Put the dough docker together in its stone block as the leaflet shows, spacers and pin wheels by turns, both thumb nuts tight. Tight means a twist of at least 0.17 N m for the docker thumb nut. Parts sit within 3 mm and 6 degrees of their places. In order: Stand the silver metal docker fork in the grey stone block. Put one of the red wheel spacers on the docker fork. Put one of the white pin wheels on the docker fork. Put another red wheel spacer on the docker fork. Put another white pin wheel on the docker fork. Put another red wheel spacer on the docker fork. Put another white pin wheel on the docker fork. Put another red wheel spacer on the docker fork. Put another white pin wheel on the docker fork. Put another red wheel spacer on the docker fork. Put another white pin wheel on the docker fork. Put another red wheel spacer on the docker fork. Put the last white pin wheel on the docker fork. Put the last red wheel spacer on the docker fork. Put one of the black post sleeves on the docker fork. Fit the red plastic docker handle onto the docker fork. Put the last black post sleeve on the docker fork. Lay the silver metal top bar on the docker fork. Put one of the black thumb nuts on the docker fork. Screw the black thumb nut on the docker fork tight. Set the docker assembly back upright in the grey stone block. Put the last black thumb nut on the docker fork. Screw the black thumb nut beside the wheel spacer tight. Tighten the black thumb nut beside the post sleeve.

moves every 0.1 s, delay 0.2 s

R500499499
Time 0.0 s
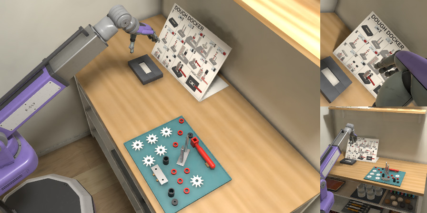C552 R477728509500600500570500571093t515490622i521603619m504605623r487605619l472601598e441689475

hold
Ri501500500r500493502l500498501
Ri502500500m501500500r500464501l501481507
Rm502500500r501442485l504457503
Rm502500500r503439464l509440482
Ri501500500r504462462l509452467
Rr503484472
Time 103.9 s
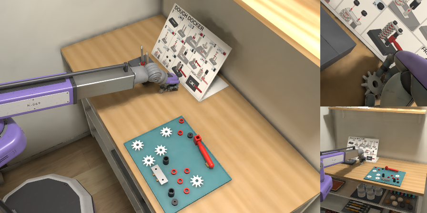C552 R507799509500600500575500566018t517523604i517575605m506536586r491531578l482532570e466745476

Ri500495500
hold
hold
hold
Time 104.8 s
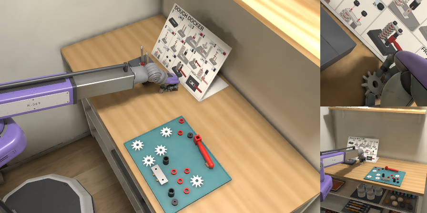C552 R507799509501600500575500566016t516524605i517574605m506536585r491531577l482532569e466745476

hold
Rm500500497r500499496l501500498
R499501499
R499499499
R499497499
R499495499
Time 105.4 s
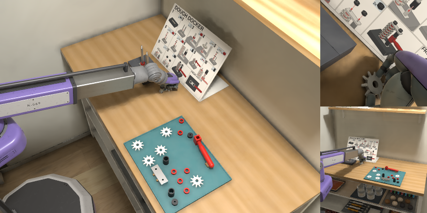C552 R507799509500600500575500566016t516523605i517574605m506534579r492529572l483531564e466745476

R499494499
R499494499
R500494499
R500495499
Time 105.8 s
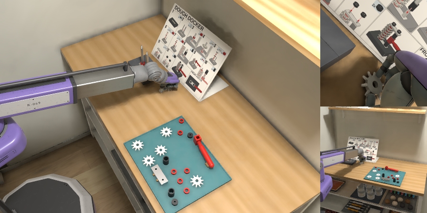C552 R506798509500600500575500566015t516523605i517574605m506534579r492529571l483531563e465743476

hold
hold
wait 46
R497494500
R495487501500501500500
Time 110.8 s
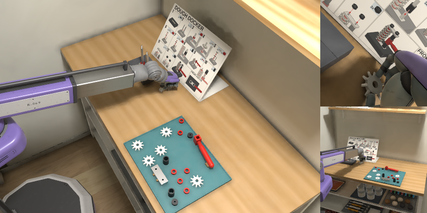C552 R507797508500600500575500566015t516523605i517574605m506534579r492529571l483531563e466742476

R493481502
R492479502500501500500
R490478502500502500500
R487478502
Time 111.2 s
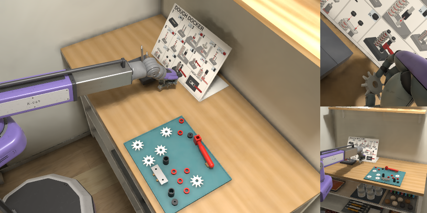C552 R505792509500600500576500565015t516523605i517574605m506534579r492529571l483531563e464739477

R483478504500502499500
R479476506500503499500
R477475508500504499500
R476476508500504499500
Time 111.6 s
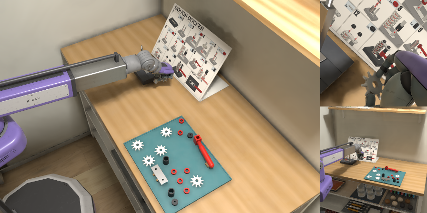C552 R499783511501600500578499563015t516523605i517574605m506534579r492529571l483531563e458731478

R476477507500504499500
R475477506500504500500
R474475507500504500500
R474474507500504499500
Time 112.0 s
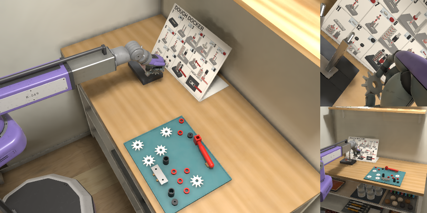C552 R489774514502600499581498558015t516523605i517574605m506534579r492529571l483531563e448724481

R474475507500504499500
R474475507500504499500
R477478508499503500500
R481481509499502500500
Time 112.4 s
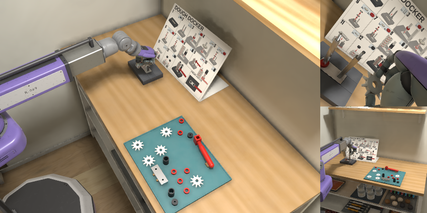C552 R479764516504600499585497553015t516523605i517574605m506534579r492529571l483531563e436715484

R489488513500502500500
R495493517
R500498520
R501499522
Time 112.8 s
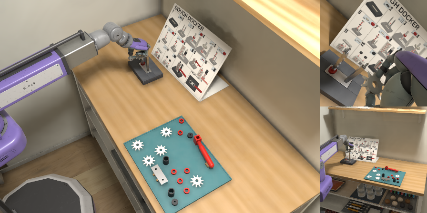C552 R472757521504600499586497550015t516523605i517574605m506534579r492529571l483531563e429709488

R502500523
R503499522
R503499522
R502499522
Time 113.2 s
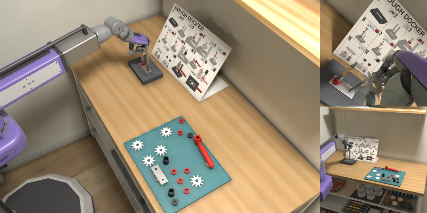C552 R473757530504600498586497550015t516523605i517574605m506534579r492529571l483531563e430709496

R501500521
R501500519
R501501514
R500502509
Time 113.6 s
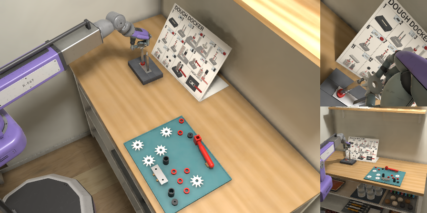C552 R474757540504600498586498550015t516523605i517574605m506534579r492529571l483531563e431709504

R500503504
R499504501
R499503499
hold
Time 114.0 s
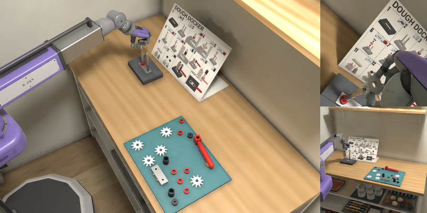C552 R474759543504600499586497550015t516523605i517574605m506534579r492529571l483531563e432710509

hold
hold
R499502499
R499505499
R499507498
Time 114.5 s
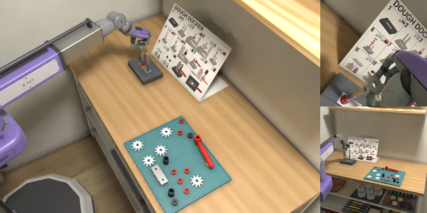C552 R474760543504600499586497550015t516523605i517574605m506534579r492529571l483531563e431711509

R500508498
R500508498
R500507499
R499505499
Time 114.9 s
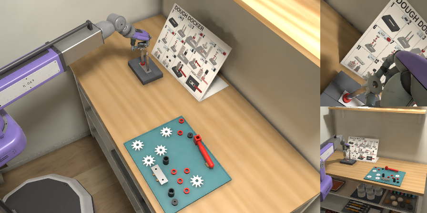C552 R473763543504600499586497550015t516523605i517574605m506534579r492529571l483531563e431713509

R499504499
R499504499
R499504499
R499503499
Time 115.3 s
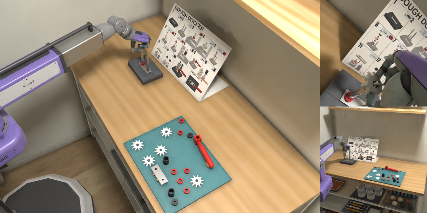C552 R473765543504600499586497550015t516523605i517574605m506534579r492529571l483531563e431716509

hold
R500499499
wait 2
Rl501500501
Rt500499501i500501500m500501503r500501502l500500502
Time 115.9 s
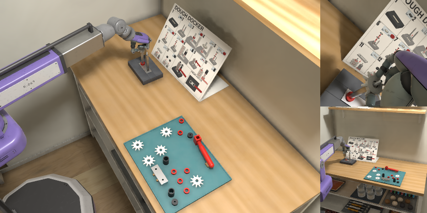C552 R473767543504600499586497550015t516523605i517574605m506534579r492529571l483531563e431717509

Rt500495501i500504500m500502507r500502504l499501504
Rt499494502i499505500m500502507r500502505l499502505
hold
Rt500498501m500501502r500500503l500501504
hold
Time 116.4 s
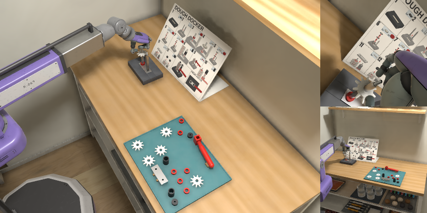C552 R473767543504600499586497550022t516519606i517577605m506536585r492531575l482532567e431717509

Rl500500501
Rl501500501
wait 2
R500491499t500503498i500497500
R500483499t501504497i501495500
R500479498t501504498
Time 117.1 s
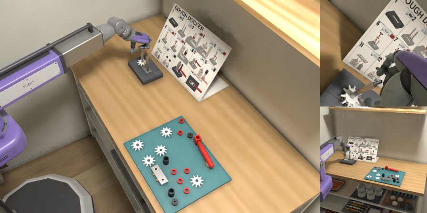C552 R473767543504600499586497550025t516518607i516579605m506536587r492531579l482533571e431717509

R501479496t500501500i500499500
R504482490t500503499i500497499m500499498r500499497l500499498
R508486482500499501500t500501499i500499500m500500501r500500499l500500501
R513490469500499502500t500501500m499500500l500500501
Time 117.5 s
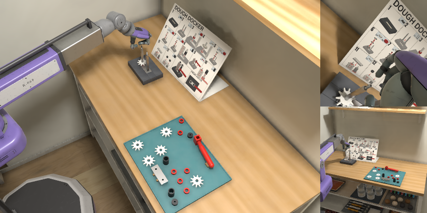C552 R474759543504600499586497551019t517522605i517575605m506536586r492531579l482533571e431711508

R516494460501499502500t500502500i500498500m500499498r500500497l501500498
R518497453501499502500t500501500i500499500m500500501r499500500l500500501
R518499452501498502500t500502499i500498499m500500499r500500498l501500499
R518505454500498502500t500499500i500500501m500501502r500500501l500501502
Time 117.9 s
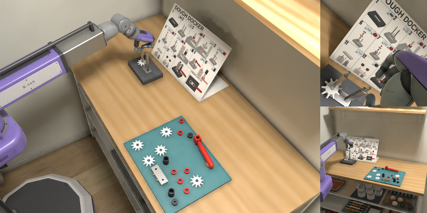C552 R479756530502600499586499552015t517524604i517573605m506535585r492531577l482532569e436707499

R518510456500498501500
R518512457500498500500
R518512456
R518512456499498500500i500500499
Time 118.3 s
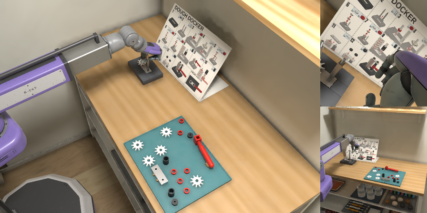C552 R487758512500600500584500554016t517524604i517573606m506536587r492531578l482532570e444709482

R517512456499498500500
R517512456500498500500
R517512456500498500500
R518512455500498500500
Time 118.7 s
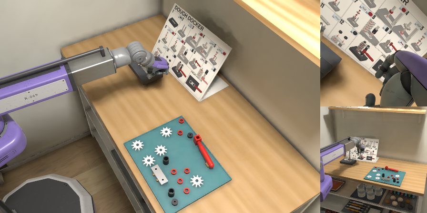C552 R495764495500600500582500557016t517523604i517573605m506536587r492531578l482533570e450713467

R518512455499498500500
R517512456499498500500
R517512457500498499500
R517512457500498499500
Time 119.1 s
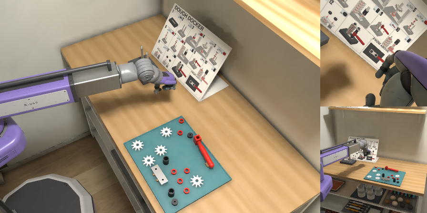C552 R502769477499600500581501559016t517523604i517573605m506536587r492531578l482533570e457718452

R517512457500498500500
R517513457
R517513458500498500500
R515512463
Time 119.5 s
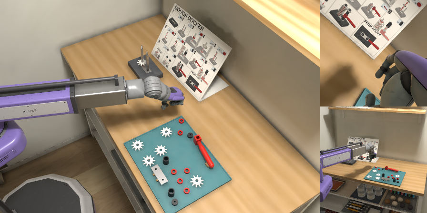C552 R510774460500600500579500562016t517523604i517573605m506536587r492531578l482533570e464722437

R513513467
R509516474
R507518479
R506518484
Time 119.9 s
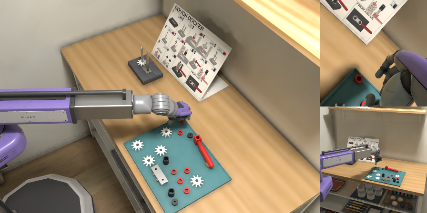C552 R516780445500600500578500563016t517523604i517573605m506536587r492531578l482533570e471727424

R504517488499499500500
R502515492
R501514496
R500513499
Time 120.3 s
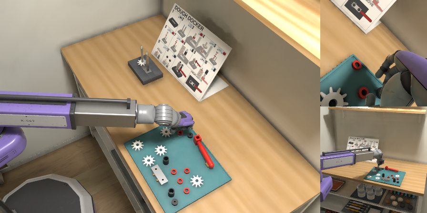C552 R519788439500600500577501564016t517523604i517573605m506536587r492531578l482533570e474733418

R499512500
R499507500
hold
hold
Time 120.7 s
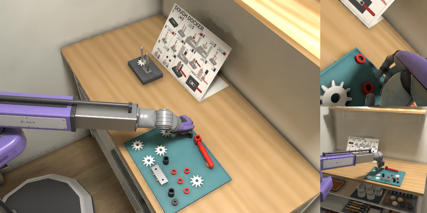C552 R519793439500600499577501564016t517523604i517573605m506536587r492531578l482533570e475738417

hold
hold
hold
R499499501
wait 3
R500502500
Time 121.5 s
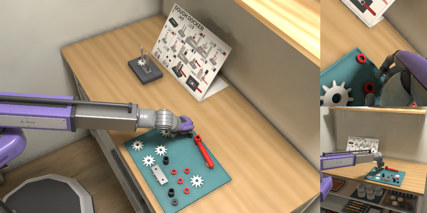C552 R519793439500600499577501564016t517523604i517573605m506536587r492531578l482533570e475739417

R500505500
R500506500
R500506500
R500506500
R500506501
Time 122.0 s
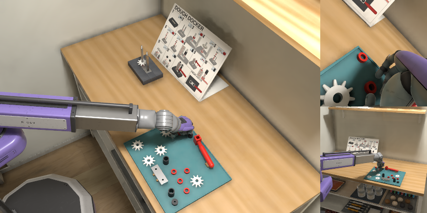C552 R519795439500600499577501564016t517523604i517573605m506536587r492531578l482533570e475741417

hold
hold
Ri500500501
hold
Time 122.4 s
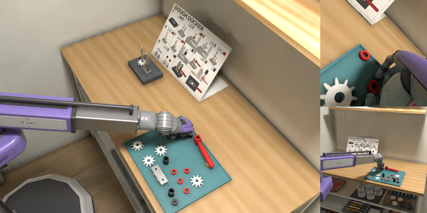C552 R519797439500600499577501564016t517523604i517572605m506536587r492531578l482533570e475743418

hold
Rt500503500i500498501
Rt500505500i500496500
R499501500500500500500i501495500
Ri501495500
Rt501502500i501496500
R499500499i500496500
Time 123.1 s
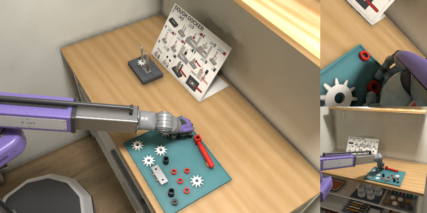C552 R519797439500600500577500564010t517527604i517569605m506536587r492531578l482533570e475743418

Rt500502500i500496500
Rt500503500i500496500
Rt500499499i500500501
Rt500501498i500498499m500499498r500500498l501499498
